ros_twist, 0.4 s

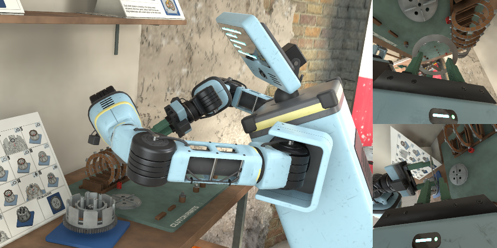R 488 74 212, 63 55 -55, -6 -67 -74, 21. L 532 120 182, -7 -66 -75, 78 -51 37, 58. Base. Camera -59 1377 602, 31 -92 -24, -94 -34 9

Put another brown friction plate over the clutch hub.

right_twist: {linear: {x: 0.031, y: -0.010, z: -0.020}, angular: {x: -0.43, y: -0.03, z: -0.03}}
right_gripper: {position: 0.021}
left_twist: {linear: {x: 0.002, y: 0.046, z: -0.008}, angular: {x: 0.16, y: 0.06, z: 0.18}}
left_gripper: {position: 0.063}
cmd_vel: {linear: {x: 0.000, y: 0.000}, angular: {z: 0.000}}
